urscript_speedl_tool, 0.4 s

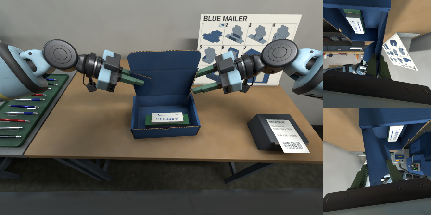R 111 295 332, -87 49 9, 2 22 -97, 48. L -71 293 340, 87 48 13, -2 -22 98, 7. Base. Head -1 52. Camera 1318, 0 79 61, 100 0 0

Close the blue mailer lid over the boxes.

speedl(in_tool([0.014, 0.068, 0.007, 0.35, 0.00, -0.61]), a=5) # right
rq_move(154) # right
speedl(in_tool([0.012, -0.070, 0.005, -0.35, 0.02, 0.60]), a=5) # left
rq_move(244) # left
set_base([0.000, 0.000, 0.000])
set_head([0.00, 0.00])
